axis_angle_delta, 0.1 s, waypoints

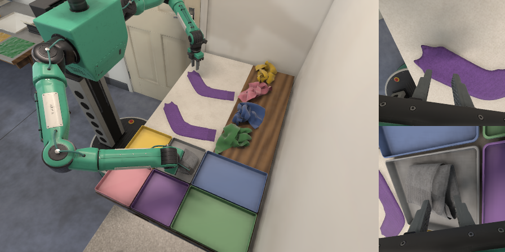R 634 -252 63, -1 39 -92, 3 -92 -39, 41. L 413 436 83, 0 0 -100, 89 -46 0, 36. Base. Camera 894 -695 1013, -26 56 -79, 91 42 0

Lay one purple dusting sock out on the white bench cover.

right position: -1.1 -2.2 4.5; rotation: -1.00 -0.02 0.00 9.4; gripper: 4.8
left position: 0.0 0.0 0.0; rotation: 0.58 0.73 -0.37 0.2
base: 0.0 -0.1 0.0
